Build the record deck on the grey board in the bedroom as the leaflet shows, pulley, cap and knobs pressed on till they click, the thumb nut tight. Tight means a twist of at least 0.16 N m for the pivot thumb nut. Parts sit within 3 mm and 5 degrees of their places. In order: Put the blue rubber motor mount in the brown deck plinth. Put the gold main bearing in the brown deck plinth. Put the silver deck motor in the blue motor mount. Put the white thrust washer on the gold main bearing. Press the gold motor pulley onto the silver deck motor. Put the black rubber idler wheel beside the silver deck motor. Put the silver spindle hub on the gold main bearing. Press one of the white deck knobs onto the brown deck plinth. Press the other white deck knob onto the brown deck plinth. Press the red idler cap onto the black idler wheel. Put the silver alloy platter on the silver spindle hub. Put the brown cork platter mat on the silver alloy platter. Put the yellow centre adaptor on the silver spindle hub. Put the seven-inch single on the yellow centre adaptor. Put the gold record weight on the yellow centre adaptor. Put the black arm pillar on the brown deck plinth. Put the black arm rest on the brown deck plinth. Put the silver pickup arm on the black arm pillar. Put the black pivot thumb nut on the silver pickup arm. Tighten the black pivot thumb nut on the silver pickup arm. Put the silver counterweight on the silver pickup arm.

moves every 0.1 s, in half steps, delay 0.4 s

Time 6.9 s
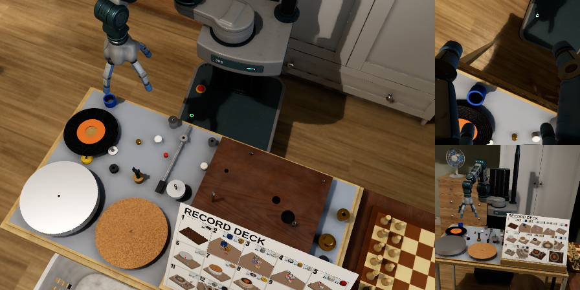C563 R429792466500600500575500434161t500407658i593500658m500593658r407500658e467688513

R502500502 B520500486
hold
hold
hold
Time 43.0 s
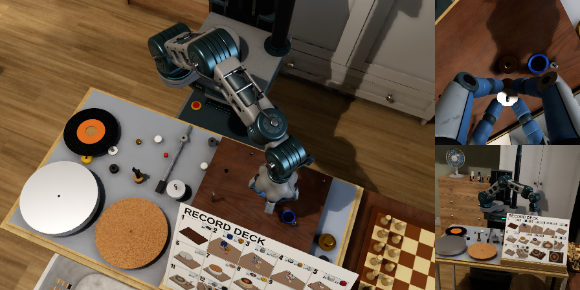C563 R540788360500600501474501404025t500478657i522500657m500522657r478500657e501708416

R507522493i487502494r513502494
R504512499i487503494r513503494
R502506502i487503494r513503494
Ri487503494r513503494
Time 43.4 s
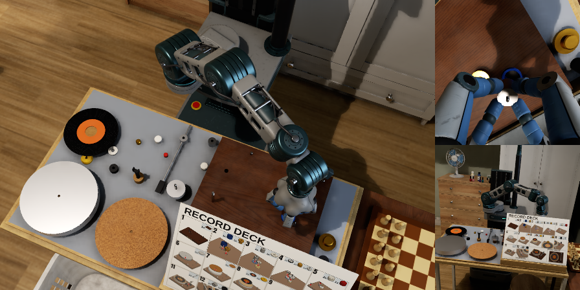C563 R552792351500600501475501403025t500478657i522500657m500522657r478500657e510713408

Ri487503494r513503494
Ri487503494r513503494
Ri487503494r513503494
Ri487503494r513503494
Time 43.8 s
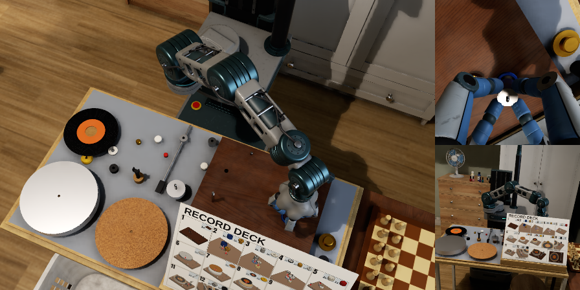C563 R554795351500600500475500403025t500478657i522500657m500522657r478500657e511715407

R500500502i487503494r513503494
R502504502i487503494r513503494
R500510500i487503494r513503494
R500512500i487503494r513503494
R500510500i487503494m500486494r513503494
R500508500i487503494r513503494
R500510500i487503494r513503494
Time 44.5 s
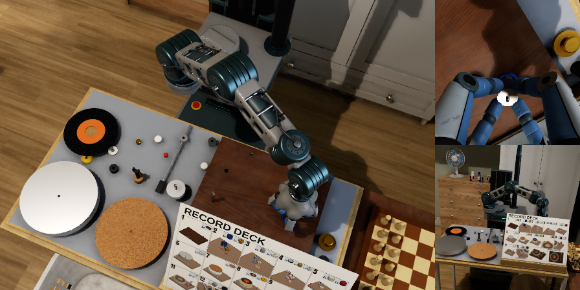C563 R554796351501600500475500403025t500478657i522500657m500522657r478500657e511715407

R500512500i487503494r513503494
R500512500i487503494m500486493r513503494
R500512500i487503494r513503494
R500512500t500507497i490503496m500489495r510503496
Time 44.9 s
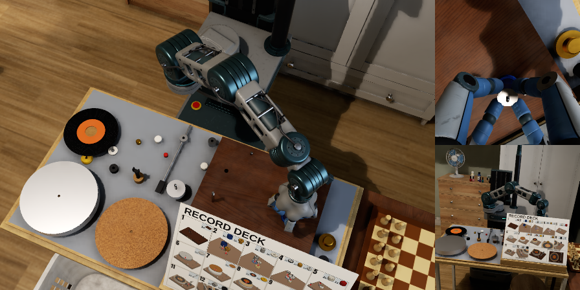C563 R554798351500600500475500403025t500478657i522500657m500522657r478500657e511716407

Rt500502499i497501499m500496499r503501499
Rt500499500i501500500m500501500r499500500
Rt500497500i503500500m500503500r497500500
Rt500495500i505500500m500505500r495500500
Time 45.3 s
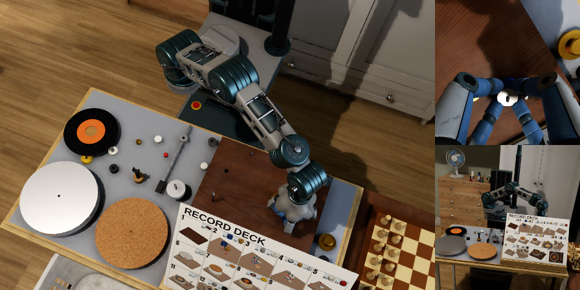C563 R554801351500600500475500403025t500478657i522500657m500522657r478500657e511717406

Rt500493500i506500500m500506500r494500500
Rt500495500
hold
Ri501500500m500501500r499500500
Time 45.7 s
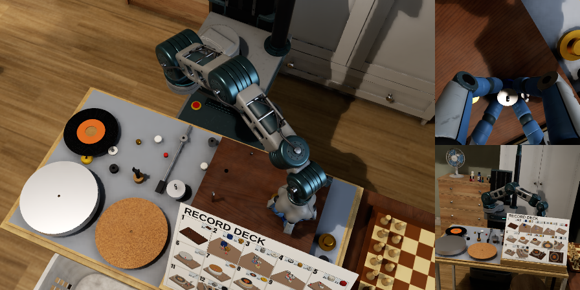C563 R554802351500600500475500403028t500477657i524500657m500524657r476500657e512717406

hold
hold
R500488500
R500476500
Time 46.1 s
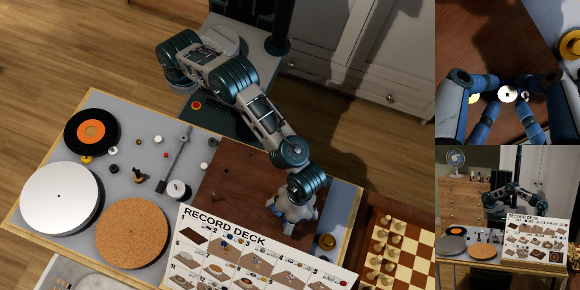C563 R554802351500600500475500403040t500470657i529500657m500530657r471500657e512717406

R500468500
R500472502
R502482502
hold
R500500500
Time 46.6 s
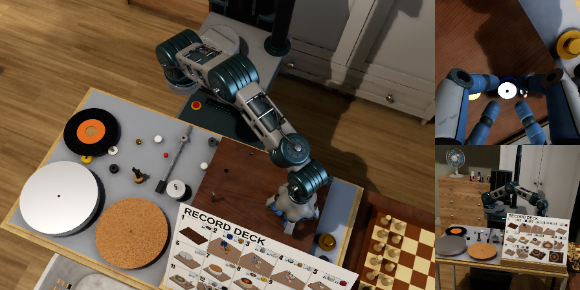C563 R554799351501600500475500403040t500470657i529500657m500530657r471500657e511716406

hold
Rt500501500
Rt500503503i498500502m500498502r502500502
Rt500528499i498500507m500499507r502500507
Rt500549490i502500510m500497509r498500510
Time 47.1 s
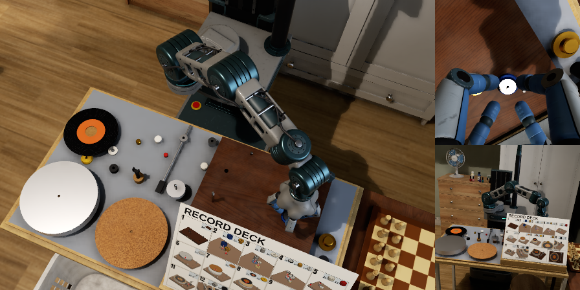C563 R554795351501600500475500403040t500470657i529500657m500530657r471500657e511715407

Rt500553482i496500508m500501509r504500508
Rt500535484i496500504m500496504r504500504
Rm500496501
Rt500507495i496500499m500497500r504500499
Rt500504497i496500497m500491497r504500497
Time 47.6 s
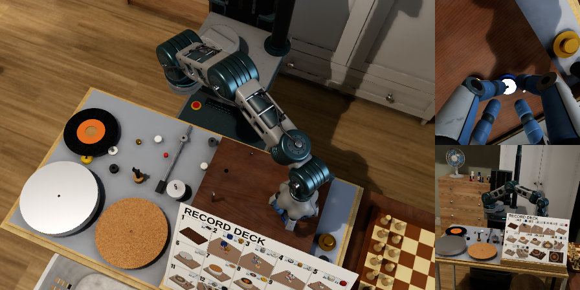C563 R554795351500600500475500403026t500484659i529500661m500529661r471500661e511715407

Rt500496502i491500487m500485487r509500487
Rt500485507i495500471m500486470r505500471
Rt500481508i498500465m500487459r502500465
Rt500484508i504500471m500491463r497500471
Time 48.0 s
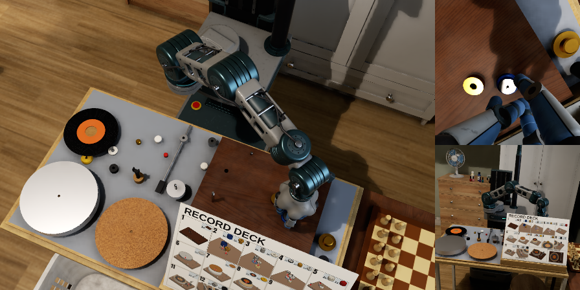C563 R554795351500600500475500403000t500522648i525500667m500533668r475500667e511715407

Rt500491505i504500483m500492477
Rt500494503i503500493m500500490r497500493
Ri502500496m500502496r497500497
R496498501i501500496m500501496r499500496
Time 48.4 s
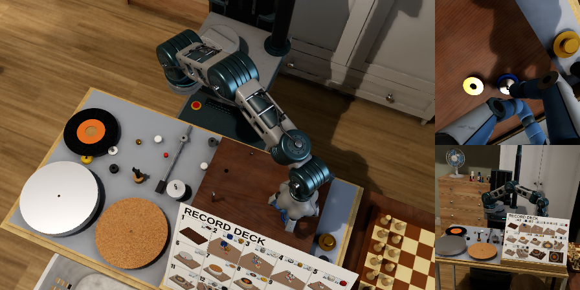C563 R554795351500600500475500403000t500514651i516500645m500529652r484500645e511715407

R480488509
R458480522500500502500m500500499e470484526
R429484538
R409498549497500504500
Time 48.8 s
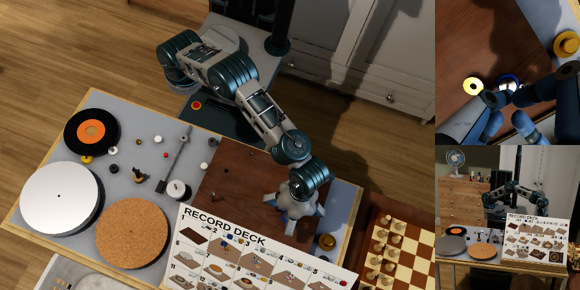C563 R554795351500600500475500403000t500503657i520500628m500520627r480500628e511715407

R400504555497500504500
R400504557497500504500
R398502555497500504500
R397500553499500504500
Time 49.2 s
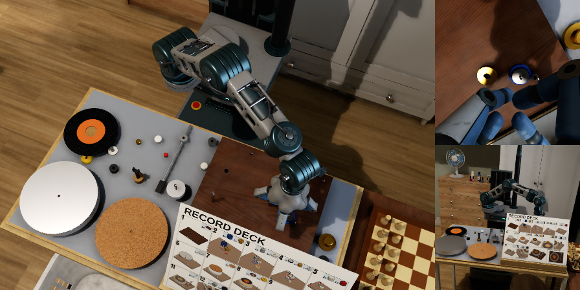C563 R546793355500600499475499403002t500500658i521500625m500521624r479500625e505711412

R399500551499500504500
R399504549499500504500
R399504549499500504500e452482561
R398504547499500504500
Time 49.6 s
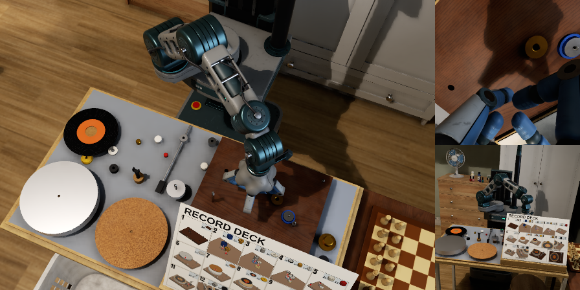C563 R524794367497600496475496403002t500500658i521500625m500521624r479500625e491703427

R396504545497500506500
R397504541
R395502540499500504500
R391502536497500504500
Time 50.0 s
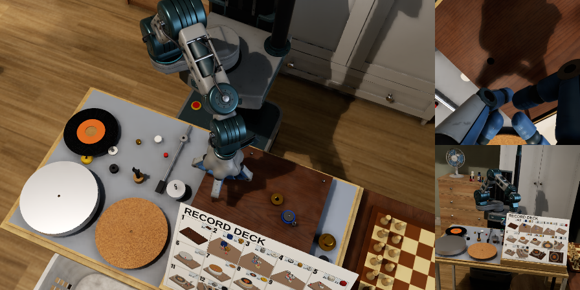C563 R505794376495600495475494403002t500500658i521500625m500521624r479500625e480697440

R390506528497502504500
R389508521499502504500
R390510517499500506500
R390510517497500506500
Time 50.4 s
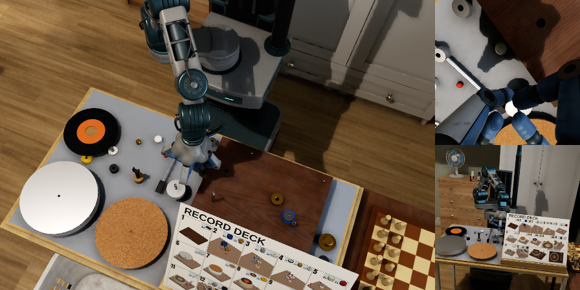C563 R480795387492599493476492403002t500500658i521500625m500521624r479500625e471693451

R386508517e467508519
R383504512497500504500
R383504508497500504500
R386504505497500504500
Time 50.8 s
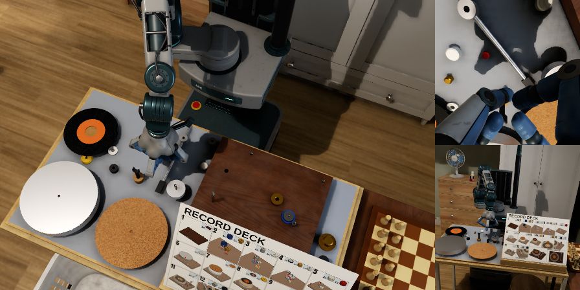C563 R457797392490599492476490404002t500500658i521500625m500521624r479500625e464692457

R385506509497502506500
R385510512495502505500
R391516511
R401522511497500504500
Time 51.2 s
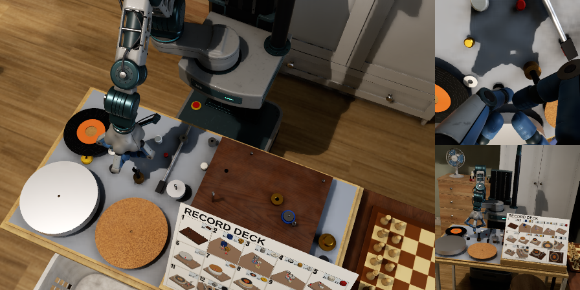C563 R432798394488599490476487404002t500500658i521500625m500521624r479500625e456694459

R424538508e461532490
R450546508
R477534505
R494512501
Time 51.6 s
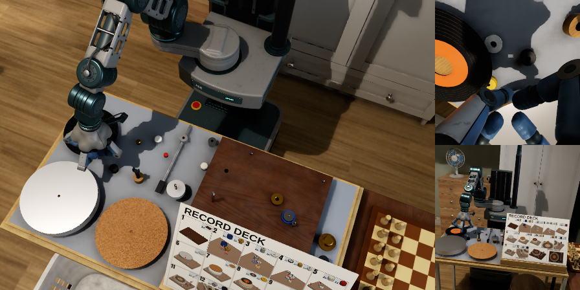C563 R411800396486598488476485404002t500500658i521500625m500521624r479500625e446697458

R500500500
hold
R500502500
R502510502
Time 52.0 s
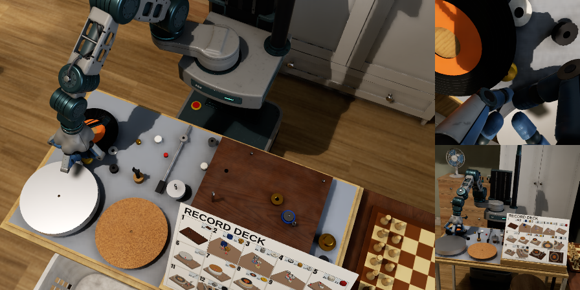C563 R396808398485598488476484404002t500500658i521500625m500521624r479500625e439703455

R501516504
R500514510
R503506517
R505500519
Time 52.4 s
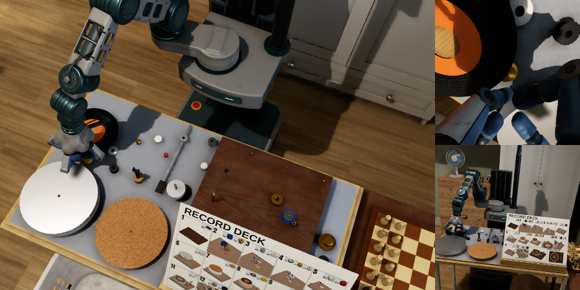C563 R396808398484598487476484404002t500500658i521500625m500521624r479500625e439703455

R507500519
R507500519
R507498521
R504500515
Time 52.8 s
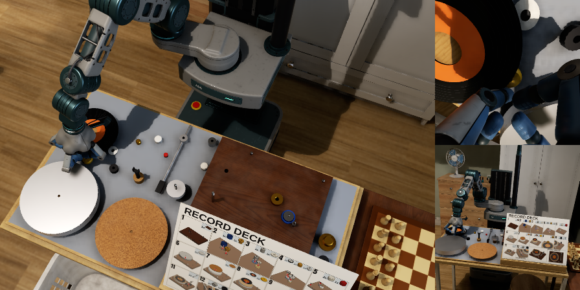C563 R396811400484598488476484404002t500500658i521500625m500521624r479500625e439703456

hold
hold
hold
R496472501
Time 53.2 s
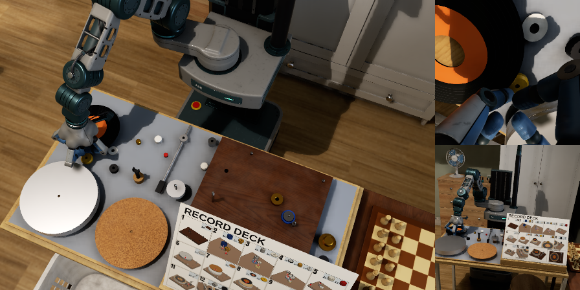C563 R398811405484598487476484404002t500500658i521500625m500521624r479500625e440702459

R486444496502500498500
R462428482512498486500
R442438469520498473500
R436474468520498477500
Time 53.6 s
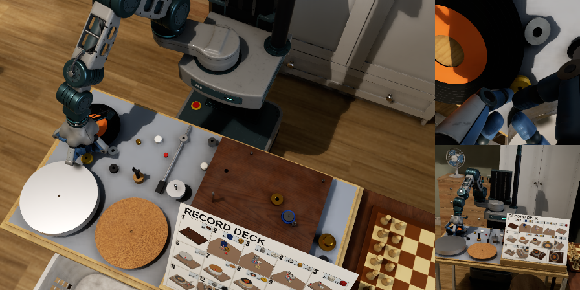C563 R398811405484598487476484404002t500500658i521500625m500521624r479500625e440702460

R447510474512500486500
R470518485
hold
hold
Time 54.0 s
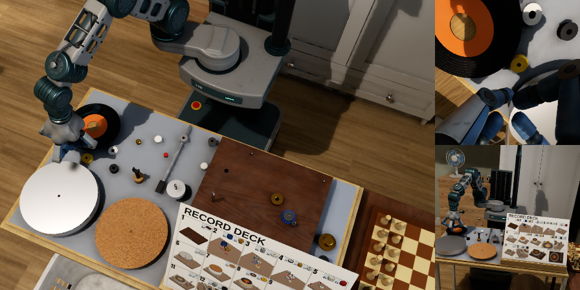C563 R391798402494600495476493403002t500500658i521500625m500521624r479500625e436702457

hold
R500516498
R500530498
R501536496
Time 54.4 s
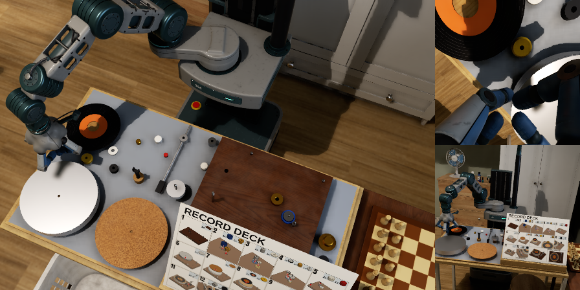C563 R384800399501600500476500403002t500500658i521500625m500521624r479500625e429708449

R499532492
R500520486e496518489
R501508478
R504502476
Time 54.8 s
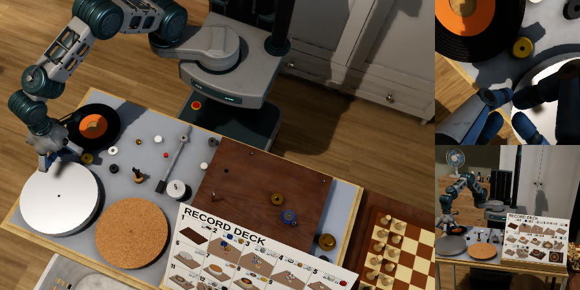C563 R384803399500600500476500403002t500500658i521500625m500521624r479500625e428709448

R502498474
R503498470500498500500
R505500470t500504498
R505498470
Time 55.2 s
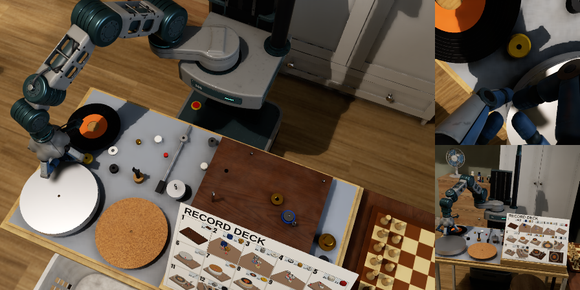C563 R384807396500600500475500403002t500500658i521500625m500521624r479500625e427712446

R504498472t500505497
R503498478
R504500490t500505497
hold
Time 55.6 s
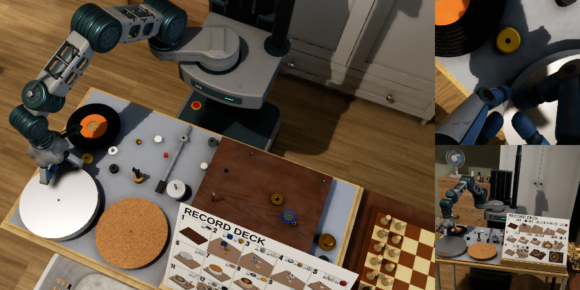C563 R384807391500600500476501403005t500497659i521500625m500521624r479500625e427714442

hold
hold
R501500494
R500500490t500502499
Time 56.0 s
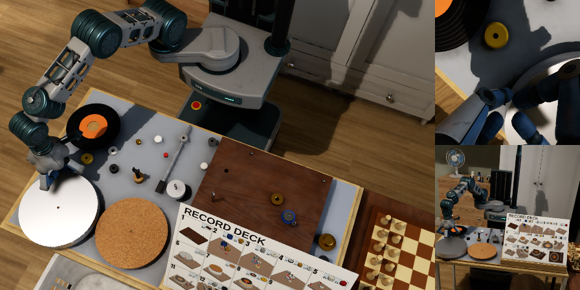C563 R385807387500600500476500403002t500500657i521500625m500521624r479500625e427715439

hold
hold
hold
R497500504496500499500
R495500509490500498500
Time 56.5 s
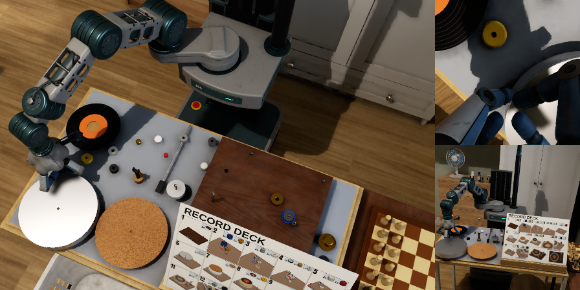C563 R385807386500600500476500403001t500500657i521500625m500521624r479500625e427715439

R490500513482500497500t500502499
R484502510476500496500
R483502505474500496500t500498501
R485502504472500496500
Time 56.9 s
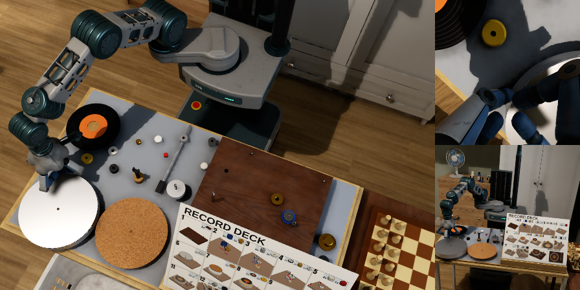C563 R385807386500600498476498403001t500501657i521500625m500521624r479500625e427715439

R486502502470500495500
R487502504473500494500
R488504502475500494500
R490508500476500496500
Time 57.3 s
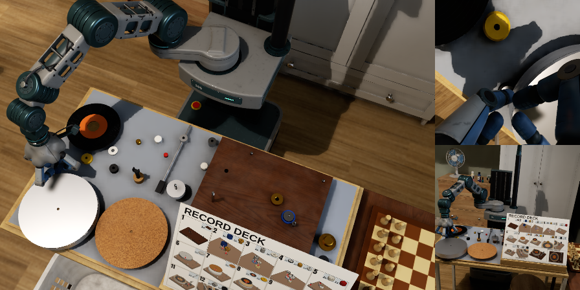C563 R382807387502598482476483404000t500502657i521500625m500521624r479500625e424714447

R496514497484500498500
R501516494
R503512492
hold
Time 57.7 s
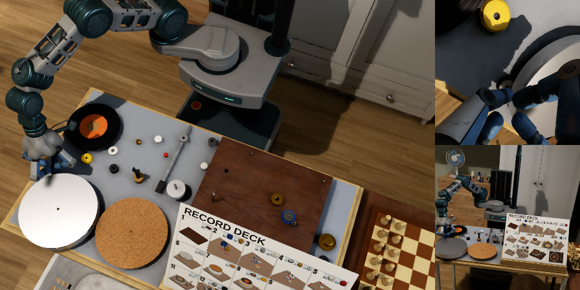C563 R380808387505594466475468408002t500500657i521500625m500521624r479500625e420714455

hold
R500500500
R500504500
R500506500
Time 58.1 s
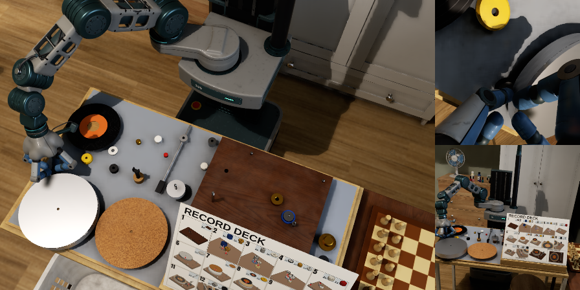C563 R379811386506591460475462411002t500500657i521500625m500521624r479500625e418716456

R498508500
R498510500
R498510502
R500500500
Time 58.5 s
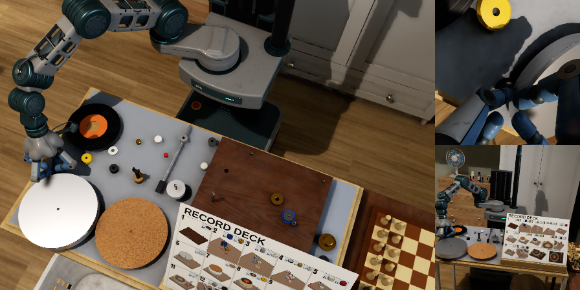C563 R379811386506591460475462411002t500500657i521500625m500521624r479500625e418716456

Rt500498501
hold
hold
R500500500t500499501
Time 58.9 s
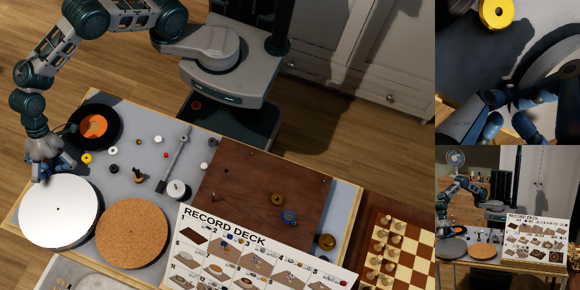C563 R379812386506591460475462411000t500502656i521500625m500521624r479500625e418717456

hold
hold
Rt500498501
R500502500
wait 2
R500502502
R499502506
R498502510
R498502514t500497502
R498502514
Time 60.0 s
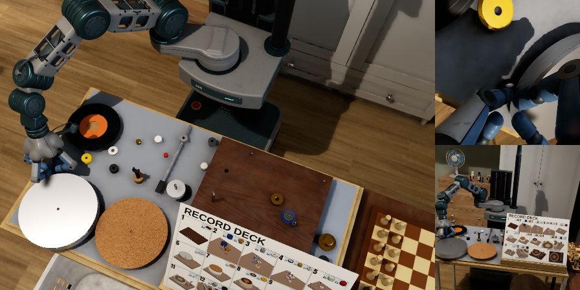C563 R379812386506591460475462411001t500501657i521500625m500521624r479500625e418717456

R498500514t500496502
R498500510
hold
R500502500t500496502
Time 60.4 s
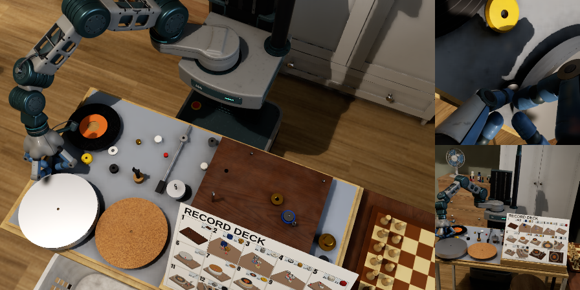C563 R379812388506591459475462411000t500502657i521500625m500521624r479500625e418717457

R500502500t500496502
R500498500
R500486500
R500470500
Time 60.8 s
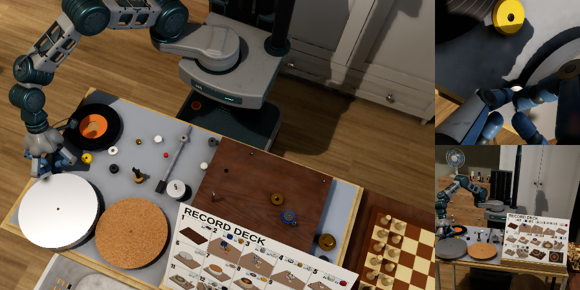C563 R378812390506591459475462411001t500501657i521500625m500521624r479500625e418716459

R498460498t500501500
R498458498t500503499
R496472497
Rt500502499
